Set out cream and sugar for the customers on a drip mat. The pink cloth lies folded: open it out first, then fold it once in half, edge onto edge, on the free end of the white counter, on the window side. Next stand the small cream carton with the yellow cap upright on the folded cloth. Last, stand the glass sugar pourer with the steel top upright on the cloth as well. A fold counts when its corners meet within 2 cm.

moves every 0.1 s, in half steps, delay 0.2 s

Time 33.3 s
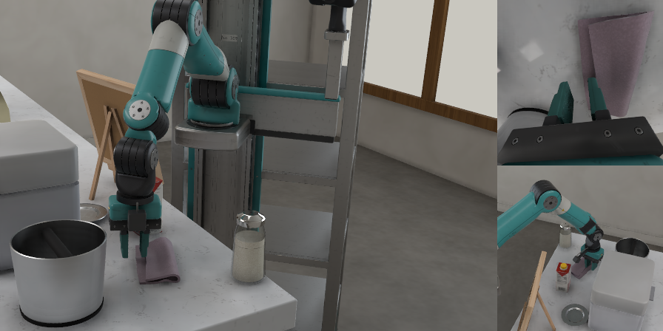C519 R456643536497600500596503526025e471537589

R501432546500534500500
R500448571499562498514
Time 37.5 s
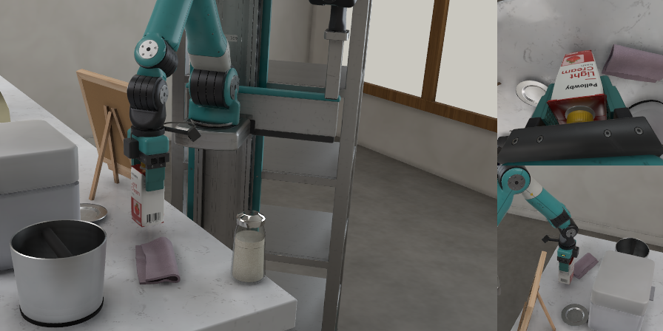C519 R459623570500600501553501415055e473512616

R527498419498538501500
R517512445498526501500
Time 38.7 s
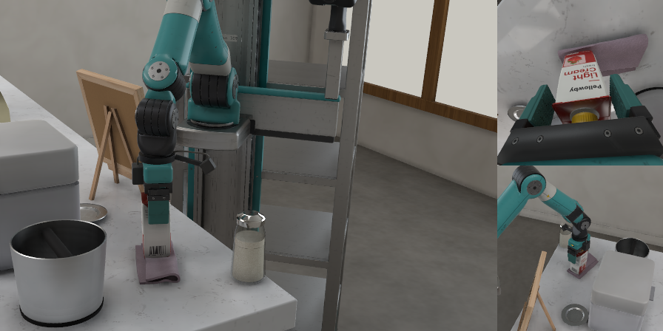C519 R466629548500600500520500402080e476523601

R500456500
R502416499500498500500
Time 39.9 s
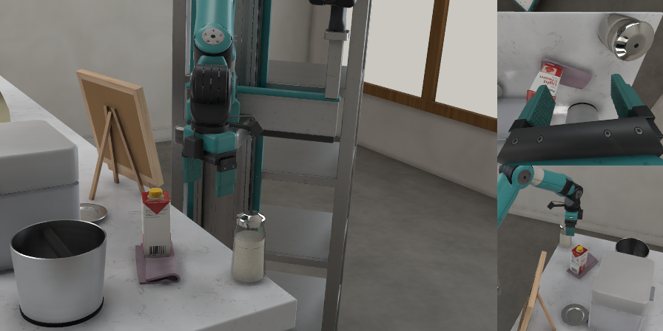C519 R494610538500600500573500432083e490519604

R562502478500462500500
hold
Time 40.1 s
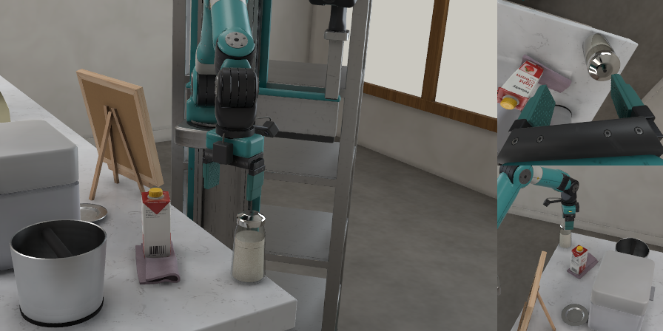C519 R506610533500600501588501453083e496523600

R500500500
R500500500499500498500
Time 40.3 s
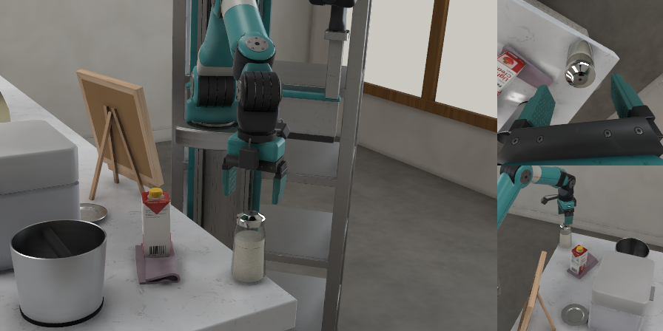C519 R513611530499600501595501468083e500525598

R500500500
hold
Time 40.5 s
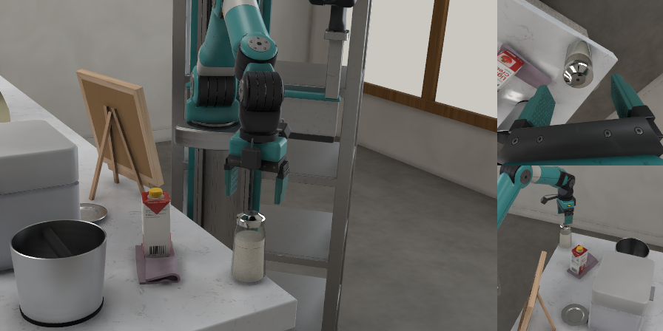C519 R513611530499600501595501468083e500525598

R498506501
R498534501
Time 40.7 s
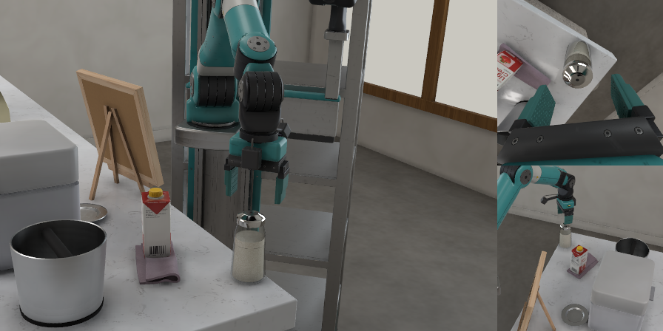C519 R514611530500600500595500469083e500525598

R498564499
R496580499
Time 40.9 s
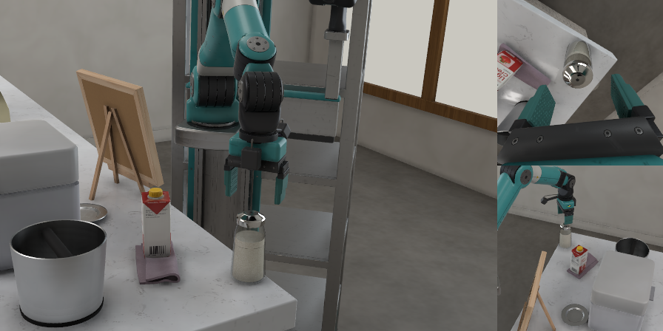C519 R513611530500600500595500469083e500525598

R496578499
R498560499
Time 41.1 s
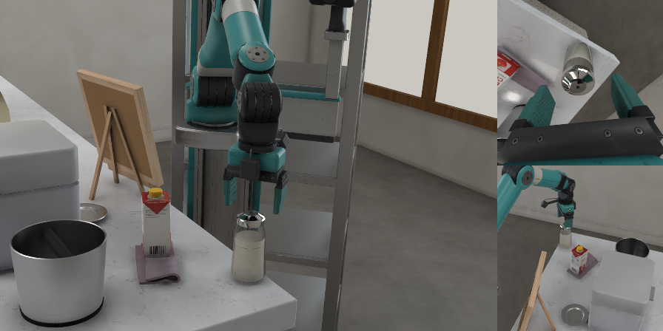C519 R513618530500600501595500469083e500528596

R500540500
R500518500498500501500
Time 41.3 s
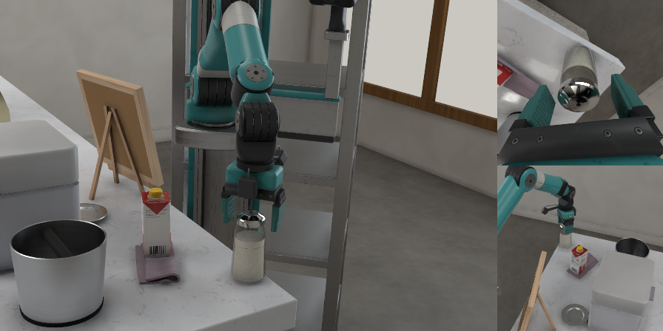C519 R513626530500600501595500468083e500532593

hold
hold
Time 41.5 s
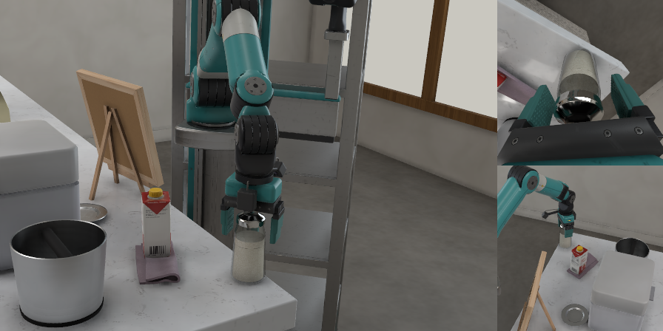C519 R513631530500600500595500468083e501534591

R500500500500500500465
hold
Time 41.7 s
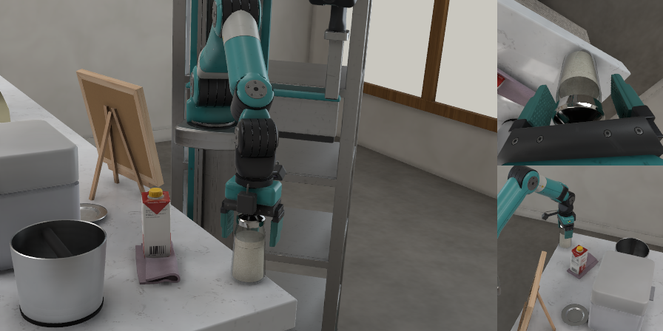C519 R513632530500600500595500468083e501534591

hold
R500498500
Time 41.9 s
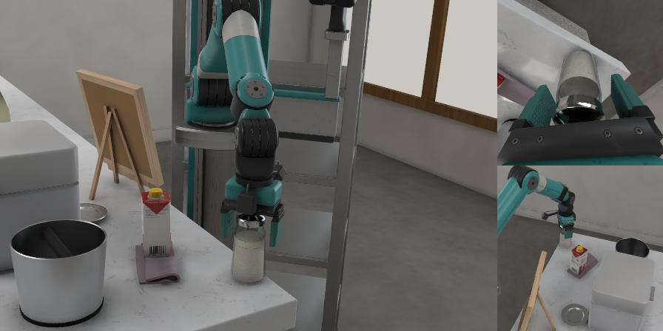C519 R513632530500600500595500468073e501534591

hold
hold
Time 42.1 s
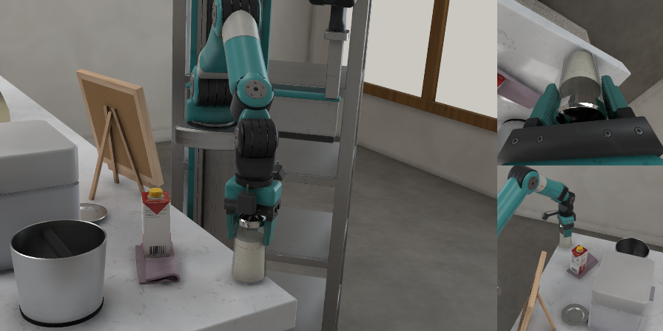C519 R513632530500600500595500468059e501534591

R500496500
R500482500
R500468500
R500460500
R500460500
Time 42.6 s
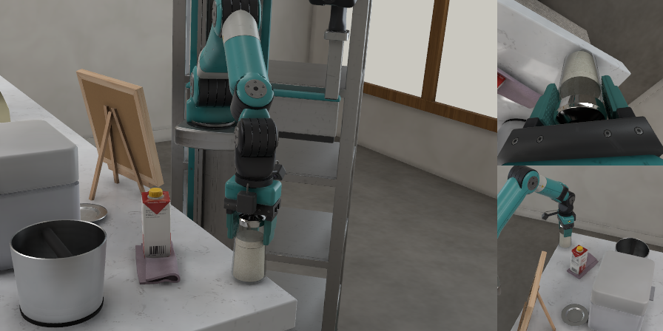C519 R512631530500600500595500468059e501534591

R500472500
hold
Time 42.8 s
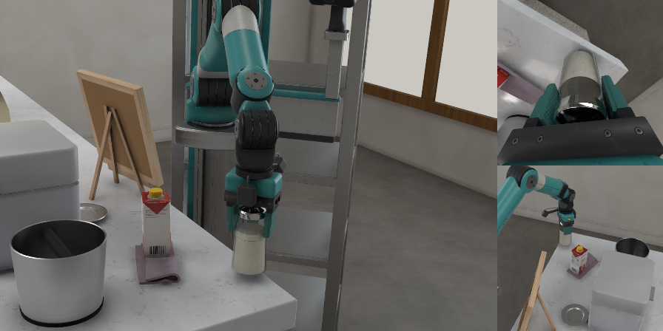C519 R513627530500600500595500468059e501532593

hold
hold
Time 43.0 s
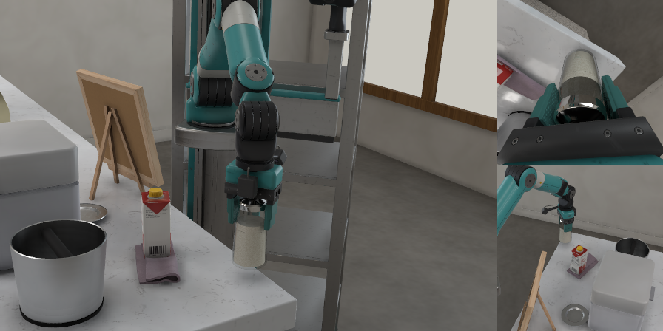C519 R512624530500600500595500468059e500530594

R462496499500494500500
R425496499500488500500
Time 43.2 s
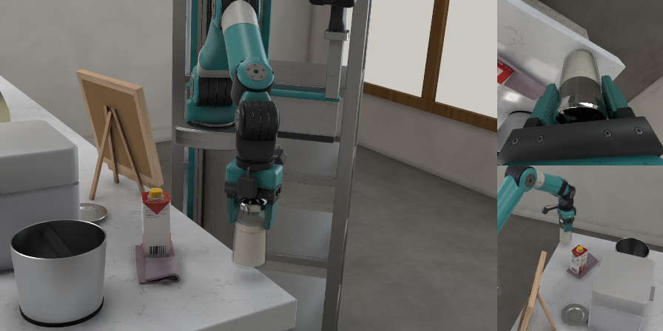C519 R512624530500600500595500468059e500530594

R404496499500486500500
R408496498500484500500
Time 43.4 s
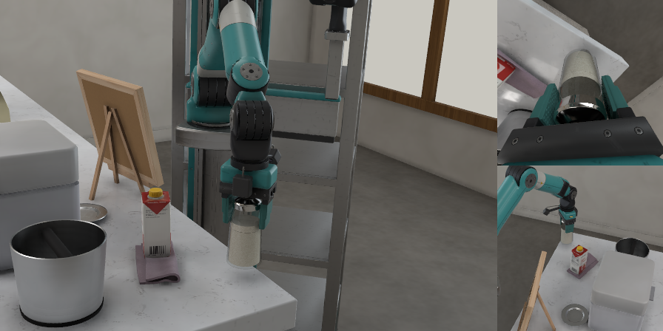C519 R507624530500600500596500471059e499530594

R408496498500484500500
R408494498500484500500
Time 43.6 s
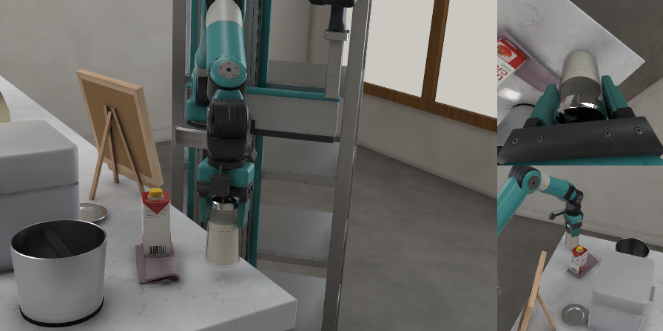C519 R497624530500600500597500477059e494529594

R408494498500484500500
R414498498500486500500
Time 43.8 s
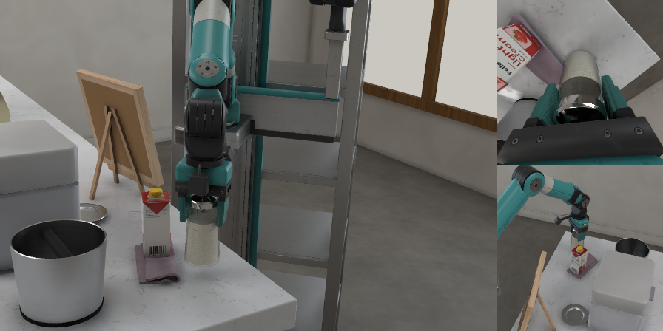C519 R487623529500600500599500483059e489529594

R433512499501490502500
R460524499501494502500
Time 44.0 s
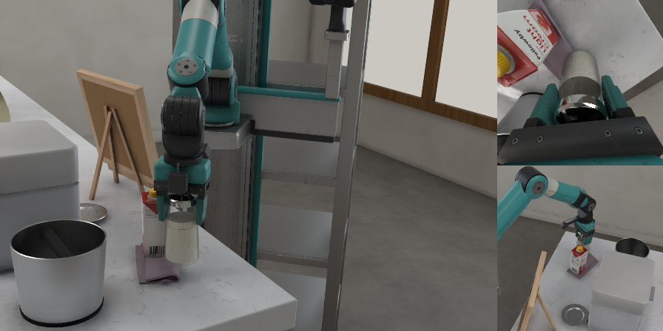C519 R477623529500600500599500489059e483529594

R483528499
R494524500
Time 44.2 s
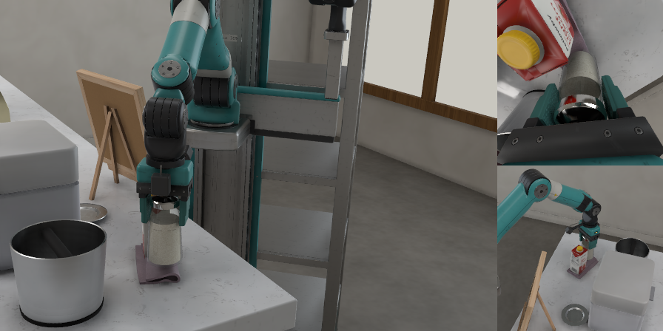C519 R471625529500600501600500492059e479530593

R500514500
R500506500500500500521
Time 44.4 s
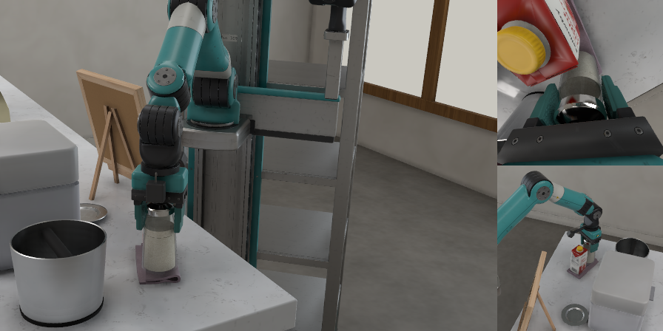C519 R470628529500600500600500493059e478532592

hold
hold
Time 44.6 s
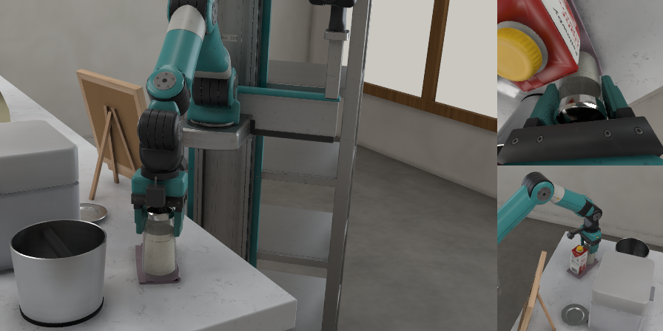C519 R470630529500600500600500493059e478533591

hold
hold
